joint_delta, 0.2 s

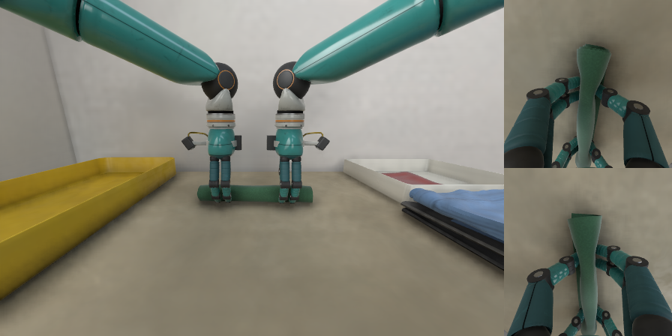R joints 121 44 -102 80 104 -69 -121, 573 -77 19, 1 0 -100, -100 0 -1, 16, tips 0 -16 145, 12 17 147, -12 17 147. L joints 121 41 -100 78 105 -70 -122, 576 65 19, 0 0 -100, 100 0 0, 17, tips 0 17 145, 12 -17 146, -12 -16 146. Torso joints 384. Base. Head 0 14. Camera 189 0 178, 97 0 -25, 0 -100 0

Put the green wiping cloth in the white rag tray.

R502502502501501497500499t500500500i500499500m500499500 L502502502501501497500499t500500500i500500500m500500500 B500500500
